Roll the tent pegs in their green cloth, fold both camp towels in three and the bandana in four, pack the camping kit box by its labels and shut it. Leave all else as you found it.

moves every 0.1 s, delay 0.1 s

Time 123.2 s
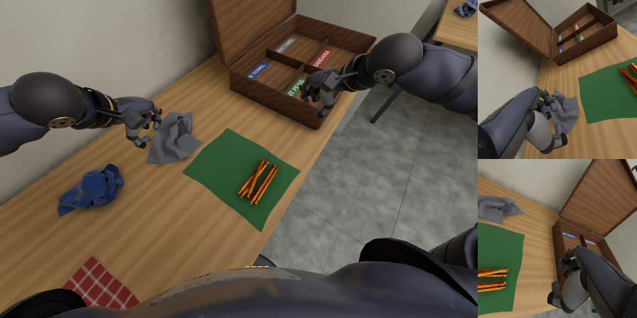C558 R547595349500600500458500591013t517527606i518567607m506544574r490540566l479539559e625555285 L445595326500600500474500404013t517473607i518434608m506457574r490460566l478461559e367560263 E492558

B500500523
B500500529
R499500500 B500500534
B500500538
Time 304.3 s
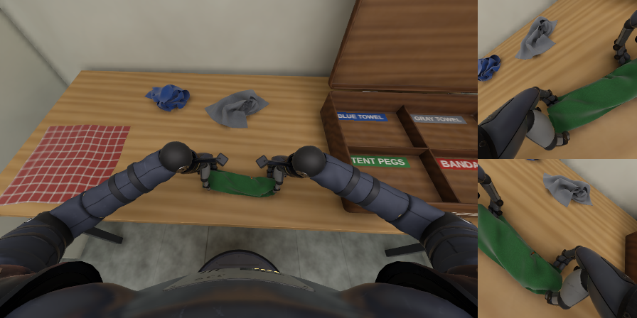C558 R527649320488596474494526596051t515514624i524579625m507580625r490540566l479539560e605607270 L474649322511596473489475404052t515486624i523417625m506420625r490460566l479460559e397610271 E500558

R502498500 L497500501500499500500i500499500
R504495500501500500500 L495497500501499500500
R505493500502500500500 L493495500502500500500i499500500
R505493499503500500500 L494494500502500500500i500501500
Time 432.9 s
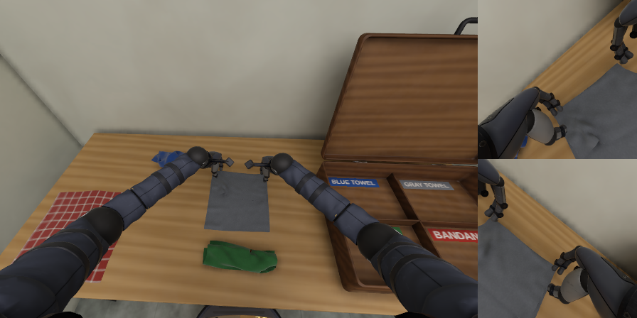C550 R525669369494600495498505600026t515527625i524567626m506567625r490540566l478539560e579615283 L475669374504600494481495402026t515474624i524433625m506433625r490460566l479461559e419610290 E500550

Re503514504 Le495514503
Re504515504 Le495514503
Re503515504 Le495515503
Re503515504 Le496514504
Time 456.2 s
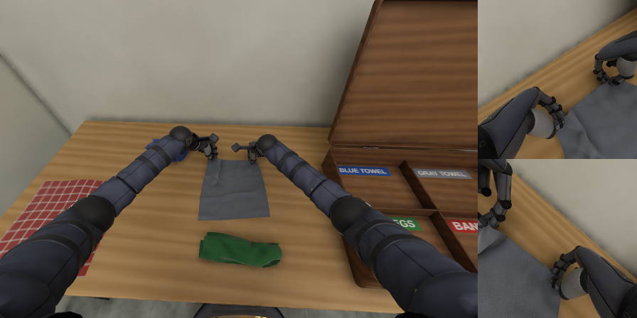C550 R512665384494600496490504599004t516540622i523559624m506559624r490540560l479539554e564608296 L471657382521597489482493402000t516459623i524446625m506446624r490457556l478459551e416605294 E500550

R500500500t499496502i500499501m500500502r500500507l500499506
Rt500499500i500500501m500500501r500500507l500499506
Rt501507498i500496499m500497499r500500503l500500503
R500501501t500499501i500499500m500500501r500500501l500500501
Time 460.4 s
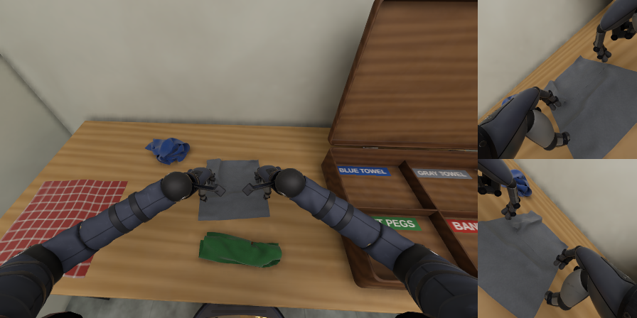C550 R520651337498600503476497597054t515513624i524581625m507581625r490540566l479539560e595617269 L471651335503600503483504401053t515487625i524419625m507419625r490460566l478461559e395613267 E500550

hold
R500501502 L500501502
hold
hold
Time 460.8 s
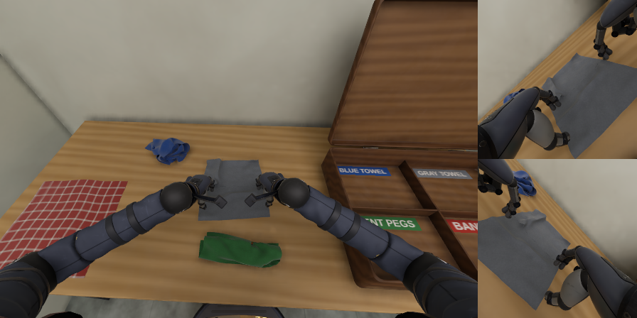C550 R520652335499600502475497597054t515513624i524581625m507581625r490540566l479539560e596617268 L471652333502600503483503401053t515487625i524419625m507419625r490460566l478461559e395613266 E500550

hold
L500500499
hold
hold
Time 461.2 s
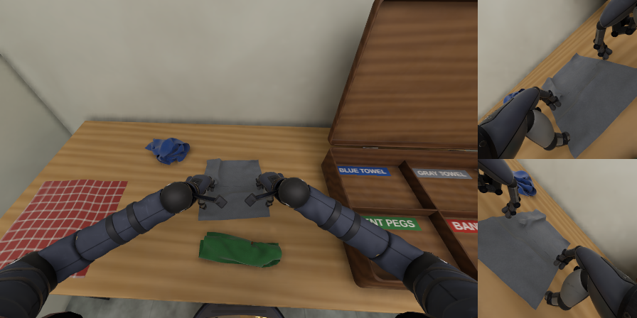C550 R520651335499600502475497597054t515513624i524581625m507581625r490540566l479539560e596617268 L471652333502600503483503401053t515487625i524419625m507419625r490460566l478461559e395613267 E500550

hold
R498508498t500501500i500499500m500499500 L498508498500498501500i500501500m500501500
R497517497500501499500 L495517496500497501500
R496521497 L495520495499497501500t500499500
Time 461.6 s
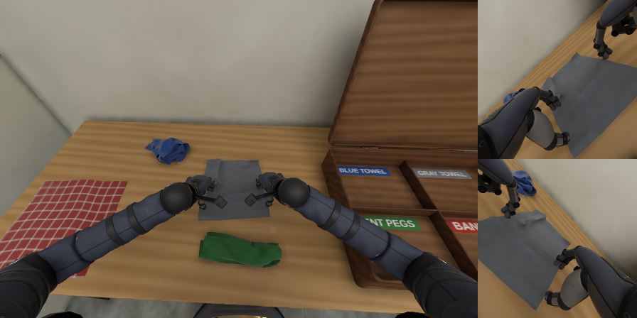C550 R520654335499600502475498597053t515513624i524581625m507581625r490540566l479539560e595618267 L470654332501600503485503401053t515487625i524419625m507419625r490460566l478461559e395614265 E500550

R496519498500501500500 L495520496499497501500t500499500
R498516499500501500500 L497516497e500502496
R500513499 L499513499e499501498
R500511499 L500511501e501502498
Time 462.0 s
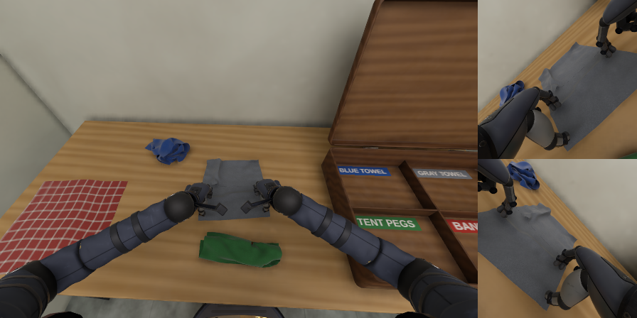C550 R519662334499600502477498597052t515514624i524580625m507580625r490540566l479539560e593620265 L468662331500600502488502401052t515487625i524420625m507420625r490460566l478461559e396615263 E500550

R500511500 L500510500e501502497
R500507500 L500506499e500501498
hold
hold
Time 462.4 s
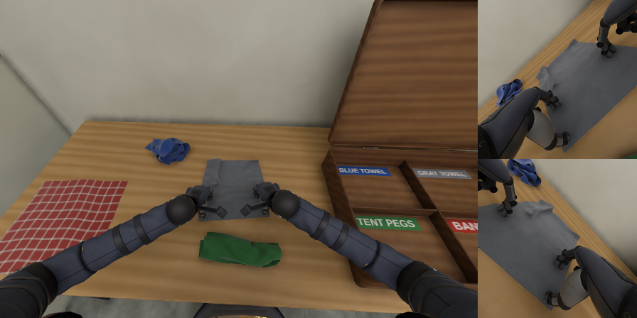C550 R519665334499600502477498597052t515514624i524580625m507580625r490540566l479539560e593620265 L468665331500600502488502401051t515486624i524420625m507420625r490460566l478461559e396616263 E500550

Rt500499501
Rt500504501i500496500m500496500 Lt500496500i500504500m500504500
R500502501i500495500m500495500 L500502501i500505500m500505500
R500502502t500505500i500495500m500495500 L500502502t500495500i500505500m500505500
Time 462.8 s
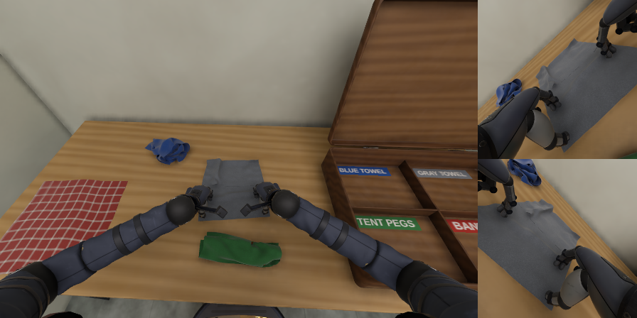C550 R519665334499600502477498597049t514514625i524578625m507578625r490540566l479539560e593620265 L468665331500600502488502401048t514486624i524422625m507422625r490460566l478461559e396616263 E500550

R500503503t501505500i500496500m500495500 L500502504i500505500m500505500
R500503504i500496500 L500502504t501495500
Rt501505500
Rt501506499 Lt501495500
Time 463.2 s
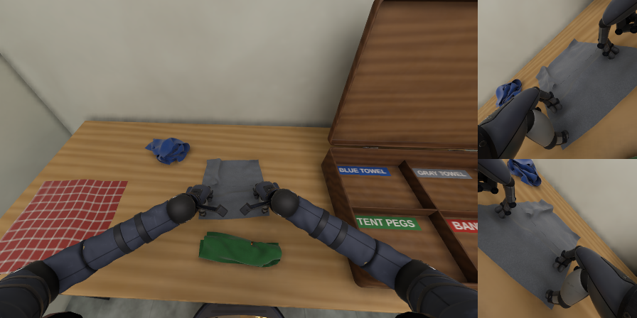C550 R518664335499600502477498597042t514516625i524573625m507572625r490540566l479539560e592620266 L468665332500600502488502401040t514483624i524428625m507428625r490460566l478461559e396616263 E500550

Rt501503499m500499500 Lt501495500i500503500m500502500
Rt501508499i499497500m500496499r500500499l500500499 Lt501490498i500506499m500505499r500500497l501500498
R501502501t501512498i499494499m500493498r500500497l500500497 Lt501485497i499508499m499508498
Rt501514498i499493499m499493498l501500497 L499502502t501487497i499507499m499507498r500500497l501499497
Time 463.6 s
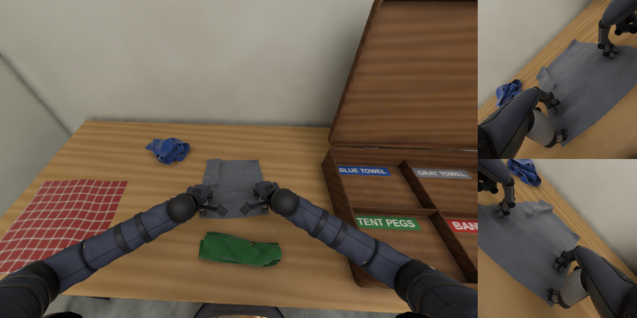C550 R518665335499600502477498597034t515521624i523570625m507569625r490540565l479539559e592620265 L468665332500600502488502401028t515475624i524432625m506431625r490460564l479461558e396616263 E500550

R500502502t501512498i500494499m499494499r500500497 L500501502t501491498i499505499m500506499r500500497
R500501503t501508499i500495500m500496500r500500497l501501497 L500500502t500495499i500504499r500500497l501500498
Rt500505499i500496500m500496500r500500497 L500500502t500496500i500504500m500504500r500500497l500500498
R500500501t500505499i500496499m500496499r500500497l500500498 Lt500497500i500503500r500500497l500500498
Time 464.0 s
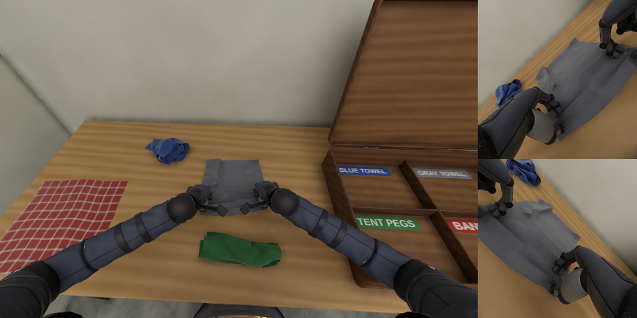C550 R518665336499600502477498597013t516535622i523562624m506562623r490540561l479540555e592620266 L468665332500600502488502401010t516464621i523439624m506439623r490460561l479460555e397616263 E500550

Rt500504499i500496499m500495499r500500497l500500498 L501500501t500496500i500504500m500504500l500500498
Rt500504500i500496500l500500498 Lt500498500r500499498l500499498
R500500500m500497500r500501498l500501498 Lt500501501i500501500l500499498
Rt500500501 Lt499503502m500500501
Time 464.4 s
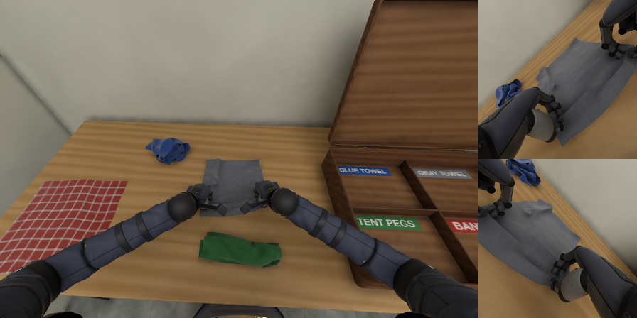C550 R518665336499600502477498597004t516539621i523558624m506558623r491540558l479540553e592620265 L468665333500600502488502401002t516460621i523443624m506443623r490460558l479459552e397616263 E500550

Rt499498501m500499501r499501499l500501499 Lt499504502i500499501r499498500
Rt499497501r499501499 Lt499504501l500500501
Rt499496502i500501501m500500501r499501500l500500501 L500501500i501500501m500500501r500500502l500500502
Rt499496502r500501502l500500502 Lt500503501r500501503l501501503
Rr500500503l500499503 Lr500501503l501501503
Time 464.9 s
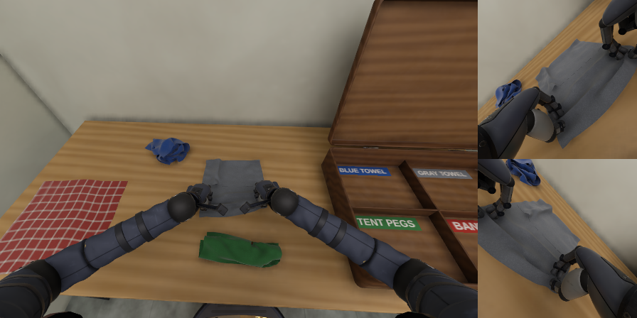C550 R518665336499600502477498597006t515537623i523558625m506557624r490542558l478541553e592620266 L469665333500600502488502401007t515465623i523443625m506443625r490459559l478460554e397616263 E500550

Rr500499503l501499503 Lt500502501r500500503l501501503
Ri501499500r500499503 Lr500500503
Rt500501500i500498500m500498500l501500502 Lt500499500i500502500m500502500l500500502
R500501501t501506498i500496499m500495499l500500501 L500502501t501494499i499504499m500504499r500500499l500499500
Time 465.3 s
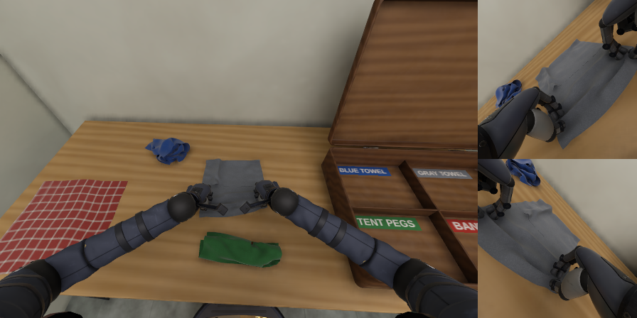C550 R518665336499600502477498597006t515536623i524557625m506557624r490541562l479540556e592620266 L469665333500600502488502401006t515465623i524443625m506443625r490459563l479460557e397616263 E500550

Rt501510497i499494498m500493498r500501498l500501498 L500502502t501489497i499506498m500506498r500500497l500500498
R500501502t501508497 L500501502t501491497l500500498
R500501502t500505498i499497499m500497499r500501497 Lt500497499i500503499m500502499r500500497l500499498
Rt500502500i500498500m500499500r500501497l500501498 L500501501t499500500i500501500m500501500r500499497l501499498
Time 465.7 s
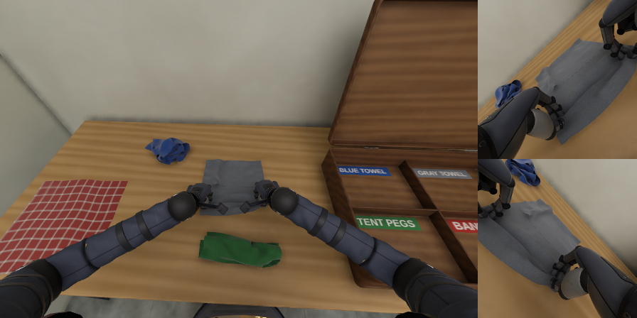C550 R518665337499600502477498597000t516539623i523554624m506553624r490542559l478541554e592620266 L469665334500600502488502401000t516460622i523446624m506447624r490459560l478460555e397616264 E500550

Rt500501500i500499500 Lt500501501m500499501l500499498
Rt500500501r500500499l500500499 Lt500502501i500500501r500499500l500500499
Rm500499500r500499501l501499501 Lr500500501l500501501
Rt500503499m500498499r500499502l501499502 Lt500498500i500501500m500501500r500501503l501501502
Rt500508497i499495499m499495498 Lt500493498i499504499m500504499r500500501
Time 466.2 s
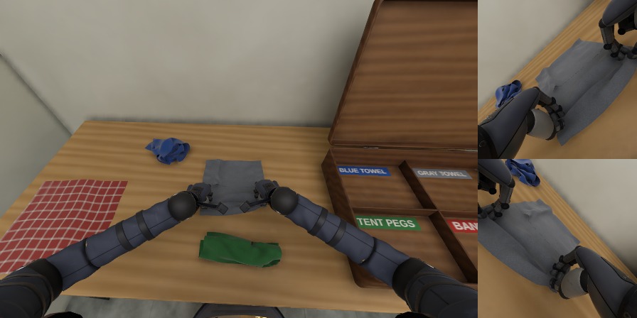C550 R518665337499600502477498597000t516539623i523555625m506554625r490541559l479541554e591620266 L469665334500600502488502401000t516461623i523447625m506447624r490459560l479460554e397616264 E500550

Rt501511496i499494498m499494497r500501499l500500499 Lt501489496i499505498m500505498r500499499l500499499
Rr500501498 Lt501489496i499506498m499505498r500499497
Rr500501498l500501498 Ll500499498
Rr500501498 Lr500499498l500499498
Rl500501499 Lr499499498
Lm500504498
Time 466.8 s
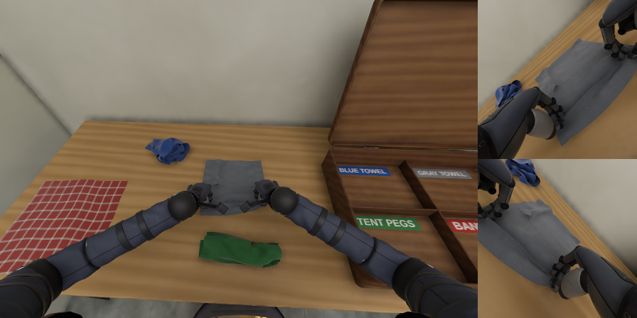C550 R518665337499600502477498597000t515539623i523554625m506553624r490543557l478542552e591620266 L469665334500600502488502401000t516460623i524448625m505449624r490457557l478458552e397616264 E500550

Rl500500499
R500498501 L500498500
R500492501e502497505 L500492502
R500487502e502496506 L500487503
R500485502e501496506 L500484503
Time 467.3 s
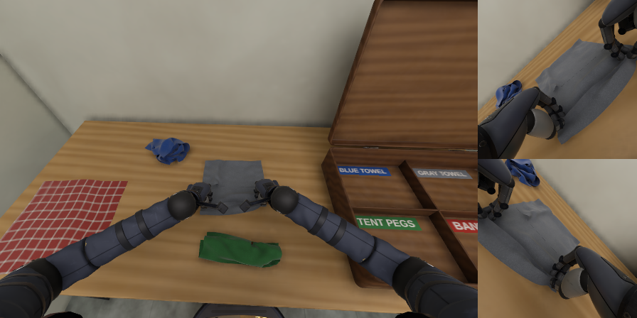C550 R518662337499600502477498597000t516539623i523554625m506552624r490543556l478542551e592619267 L469663334500600502488502401000t516460623i524448625m506449624r489457556l478458551e397615265 E500550

R500484501 L500484503
R500484501 L500484503
R500488502 L500488503
R500494501 L500494502
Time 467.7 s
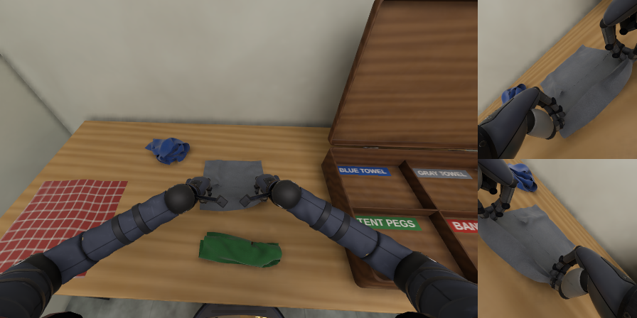C550 R518656338499600502477498597000t516539623i523554625m506552624r490543556l478542551e592618270 L469656335500600502488502401000t516460623i524448625m506449624r489457556l478458551e397614267 E500550

hold
hold
R500498501 L500498501501500500500
R501486509503501500500 L501486509503500500500
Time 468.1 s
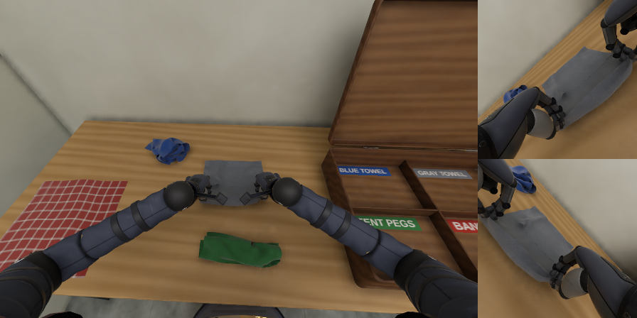C550 R518655338499600502477498597000t516539623i523554625m506552624r490543556l478542551e592618270 L469655336500600502488502401000t516460623i524448625m506449624r489457556l478458551e397614267 E500550

R501472517507501500500 L502472517506501500500
R502466521508501501500 L502467521508501500500
R502466521507501501500 L502466522508501500500e501491516
R502466521507501501500 L502466522507501500500e501490517
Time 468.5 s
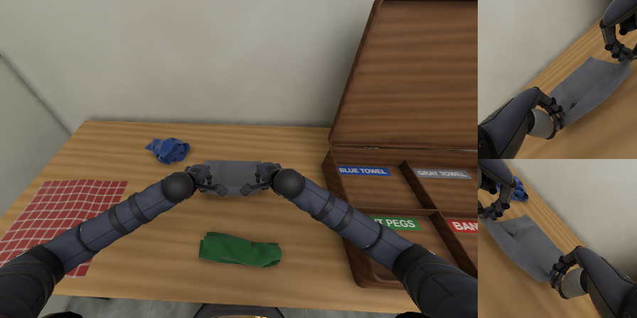C550 R519643345499599511478489597000t515539623i524554625m506552624r490543556l478542551e592615275 L469644343500599512487512402000t516460623i524448625m506449624r489457556l478458551e397611273 E500550

R501466521508501500500 L502466522507501500500e502491515
R501467520508501500500 L502467522508501500500e503491514
R502467521508501501500 L501467522508501500500e502491514
R502468522507501501500 L502468522508501499500e503491515
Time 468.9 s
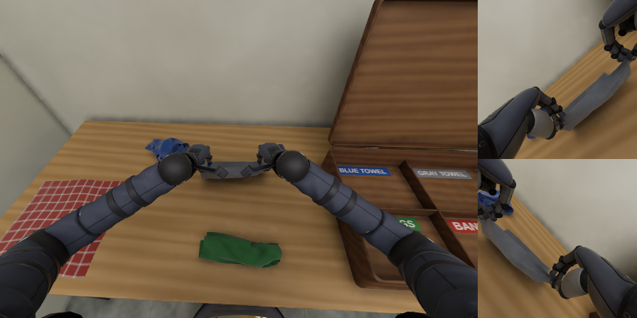C550 R519629355498597523480477595000t515540623i524554625m506552624r490543556l478542551e591612281 L470629354501597523485523404000t516460623i524448625m506449624r489457556l478458551e398607280 E500550

R502470522507501500500 L503470524507501499500e505491515
R502471522507501500500 L502471525507501500500
R502471523507502500500 L502471525507502500500
R502471522507502500500 L502471525507502500500
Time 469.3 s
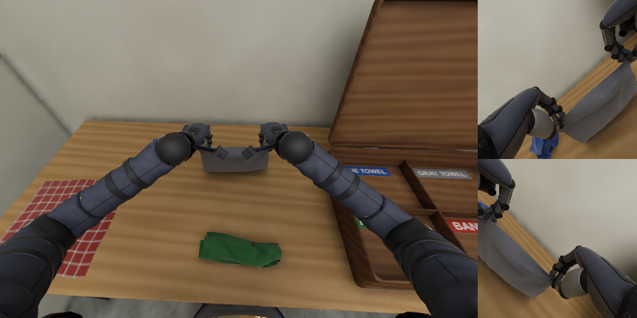C550 R520615365498594533481467593000t515540623i524554625m506552624r490543556l478542551e589607287 L471615365502594533484533407000t516460623i524448625m506449624r489457556l478458551e401603286 E500550

R502471522507501500500e498487515 L502471525507501500500
R503470522508501500500 L502471525507501500500
R503471523508502500500 L502471525507501500500
R502471523507501500500 L503471524508501500500
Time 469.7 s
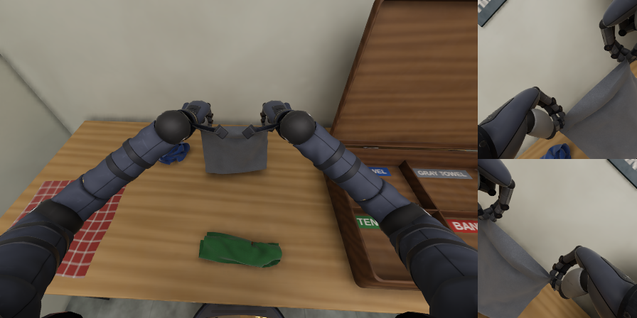C550 R521602376499590543484457589000t515540623i524554625m506552624r490543556l478542551e587602293 L472602376502590543482542411000t516460623i524448625m506449624r489457556l478458551e404598293 E500550

R502471523507501500500 L502471524507501500500
R502471525506501500500 L501471527506501500500
R502472528505501500500 L502471530506501500500e509482516
R502472530505501500500 L502472531505501499500
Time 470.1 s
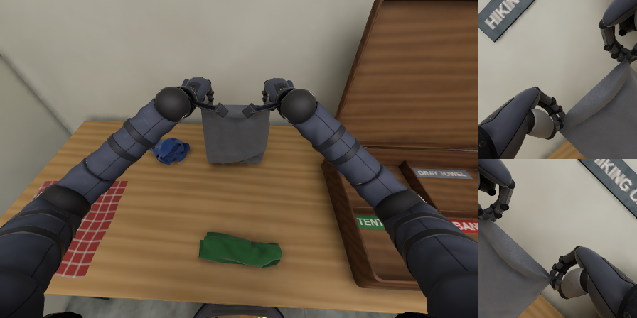C550 R522589387500586551485449585000t515540623i524554625m506552624r490543556l478542551e584596300 L473589388503586551480550416000t516460623i524448625m506449624r489457556l478458551e408592299 E500550

R502472529505501500500 L503472530505501499500
R503472529505500500500 L502472530505500500500
R502472529505500500500 L502471530505500500500
R503472529505501500500 L502472530505501500500
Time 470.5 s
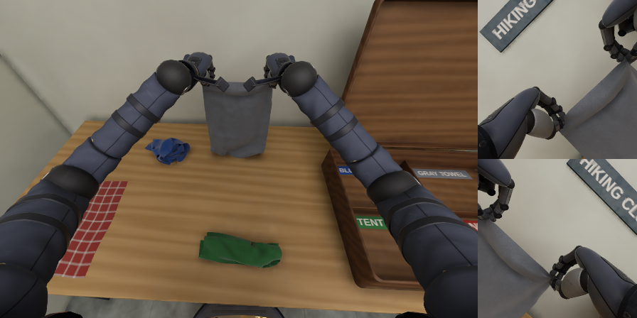C550 R523577400501582557485444581000t515540623i524554625m506552624r490543556l478542551e579588306 L474577402503582557480556420000t516460623i524448625m506449624r489457556l478458551e414584306 E500550

R502474527505501500500 L502474528505501500500
R501484517 L501484517
R500494505 L500494505
hold
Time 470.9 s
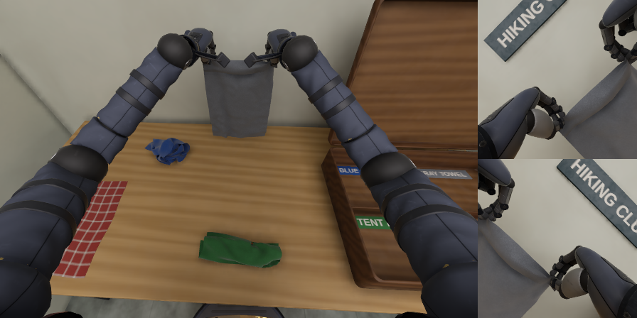C550 R524568410501579561486440579000t515540623i524554625m506552624r490543556l478542551e575583309 L474568412504579561479560423000t516460623i524448625m506449624r489457556l478458551e418579310 E500550

hold
hold
hold
hold
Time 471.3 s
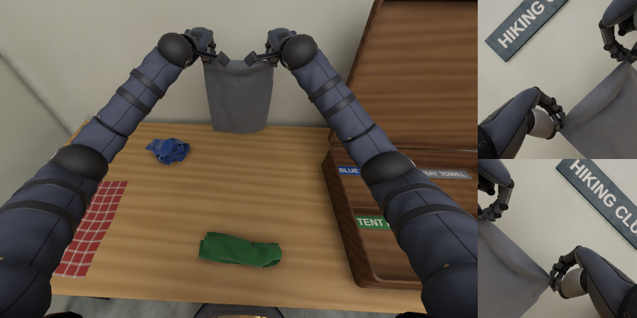C550 R524568410501579561486440579000t515540623i524554625m506552624r490543556l478542551e575583310 L474568412504579561479560423000t516460623i524448625m506449624r489457556l478458551e418579310 E500550

R500501500 L500500500
hold
hold
hold
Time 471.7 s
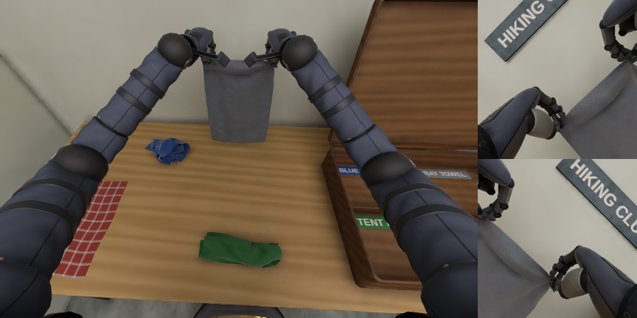C550 R524568410501579561486440579000t515540623i524554625m506552624r490543556l478542551e575583310 L474568412504579561479560423000t516460623i524448625m506449624r489457556l478458551e418579310 E500550

hold
hold
hold
hold
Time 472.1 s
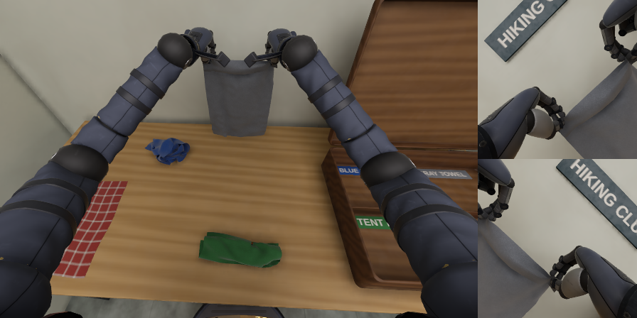C550 R524568410501579561486440579000t515540623i524554625m506552624r490543556l478542551e575583309 L474568412504579561479560423000t516460623i524448625m506449624r489457556l478458551e418579310 E500550

hold
hold
hold
hold
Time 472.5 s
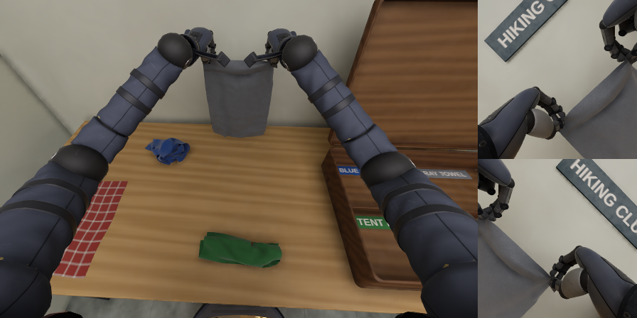C550 R524568410501579561486440579000t515540623i524554625m506552624r490543556l478542551e575583309 L474568412504579561479560423000t516460623i524448625m506449624r489457556l478458551e418579310 E500550

hold
hold
hold
hold
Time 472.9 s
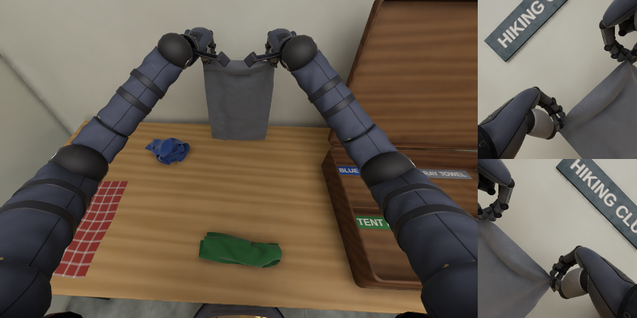C550 R524568410501579561486440579000t515540623i524554625m506552624r490543556l478542551e575583309 L474568412504579561479560423000t516460623i524448625m506449624r489457556l478458551e418579310 E500550

hold
hold
hold
hold
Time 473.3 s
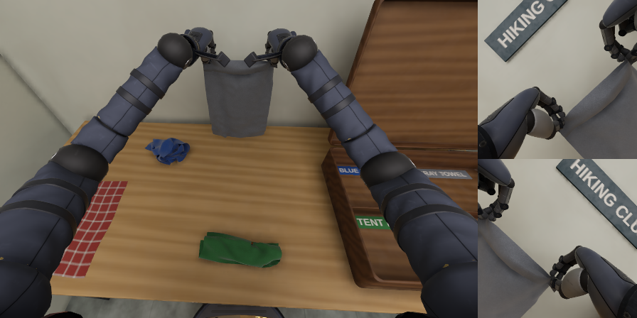C550 R524568410501579561486440579000t515540623i524554625m506552624r490543556l478542551e575583309 L474568412504579561479560423000t516460623i524448625m506449624r489457556l478458551e418579310 E500550

hold
hold
hold
hold
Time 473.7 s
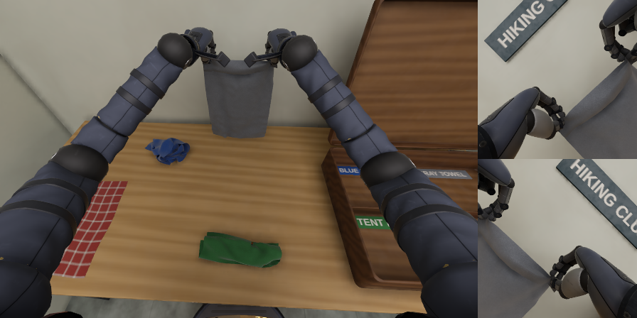C550 R524568410501579561486440579000t515540623i524554625m506552624r490543556l478542551e575583309 L474568412504579561479560423000t516460623i524448625m506449624r489457556l478458551e418579310 E500550

hold
hold
hold
hold
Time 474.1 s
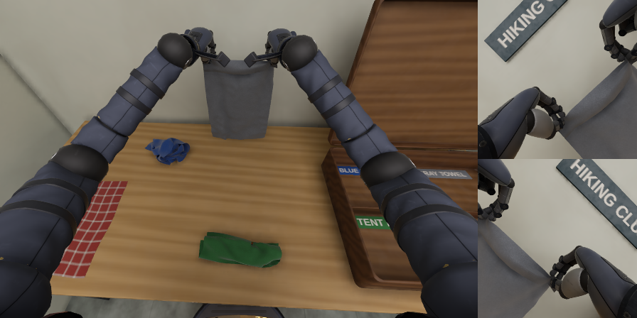C550 R524568410501579561486440579000t515540623i524554625m506552624r490543556l478542551e575583309 L474568412504579561479560423000t516460623i524448625m506449624r489457556l478458551e418579310 E500550

hold
hold
hold
R501503511e498495503 L501504510
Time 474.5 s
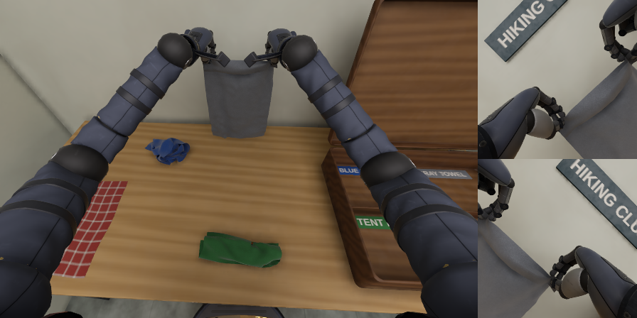C550 R524568410501579561486440579000t515540623i524554625m506552624r490543556l478542551e575583309 L474568412504579561479560423000t516460623i524448625m506449624r489457556l478458551e418579310 E500550

R502507522e494492505 L501507521
R502509526 L501509527
R500511524 L502511525
R500519514 L501519514
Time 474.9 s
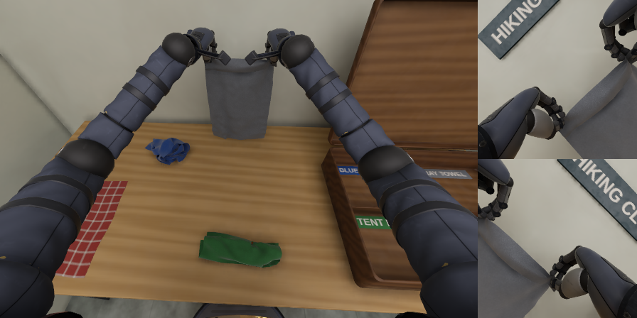C550 R524571419501579561486440579000t515540623i524554625m506552624r490543556l478542551e571580312 L475571421504579561479560423000t516460623i524448625m506449624r489457556l478458551e424576312 E500550

R500527502 L500528502
R500531491499500500500 L499532491499500500500e493518492
R499531483497500500500 L499530484497500500500e488517491
R499531480496500500500 L499530480496500500500
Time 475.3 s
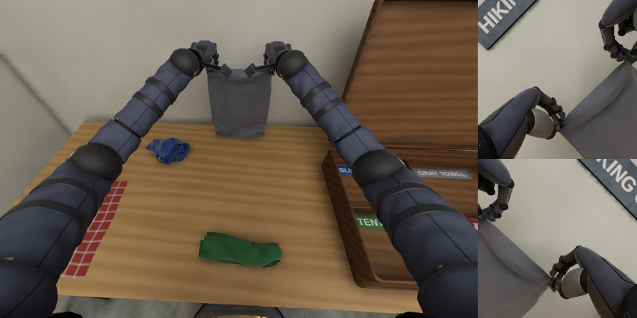C550 R524583419501580560486441580000t515540623i524554625m506552624r490543556l478542551e573587308 L475583421504580560479559422000t516460623i524448625m506449624r489457556l478458551e422583309 E500550

R499530480495500500500 L499530480495500500500
R500527480495500500500 L499527479495500500500
R499525479495500500500 L499525478495500500500
R499524478495500501500e510512489 L499524478495500500500
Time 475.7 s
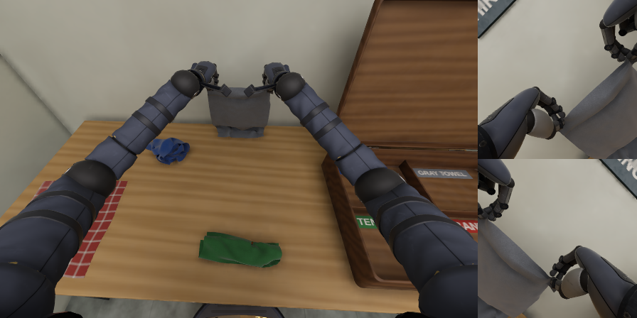C550 R524596410501584554486447583000t515540623i524554625m506552624r490543556l478542551e576595303 L475596412504584554479554418000t516460623i524448625m506449624r489457556l478458551e418591304 E500550

R499523477495500501500 L499523478495500500500
R499523477495500500500 L499523478495500500500
R499524478495500500500 L499524478495500501500
R499524478495500500500 L499524478495500501500
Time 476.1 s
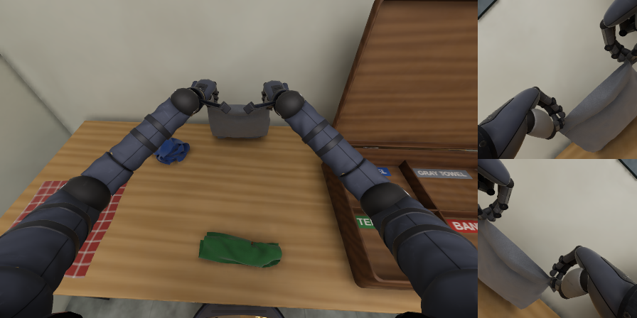C550 R523607400501588548487453587000t515540623i524554625m506552624r490543556l478542551e580601298 L474607402504588548479548415000t516460623i524448625m506449624r489457556l478458551e414597299 E500550

R499524478495500500500 L498524478495500500500
R499523476494500500500 L499523476495500500500
R498523474494500500500 L499523473493500500500e490508488
R498523473493500500500 L499523473493500500500e489506488
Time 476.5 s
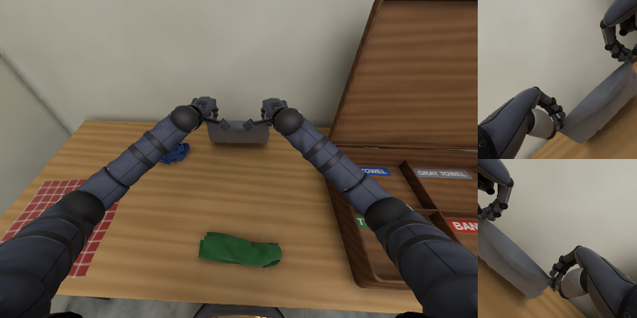C550 R523617389500591541487460591000t515540623i524554625m506552624r490543556l478542551e582606292 L474617391503591541479541411000t516460623i524448625m506449624r489457556l478458551e410602293 E500550

R499523473493500500500 L499524473493500500500
R499524473493500501500 L499524473493500501500
R499524472493500501500 L499523473493500501500
R499523472493500500500e508507488 L499523473493500500500
